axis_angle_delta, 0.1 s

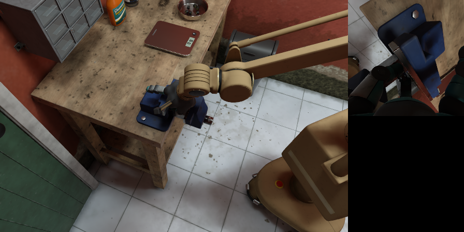R 388 622 946, 37 16 -91, 91 -26 32, 72, tips 0 -17 119, 83 48 108, -23 13 122. Camera -63 800 1680, 47 -18 -86, -38 -92 -1

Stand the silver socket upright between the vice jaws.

position: -0.1 0.0 -0.3; gripper: 5.7; thumb: 0.0 0.3 -0.2; index: 0.0 0.1 -0.1; middle: 0.3 -0.2 -0.2
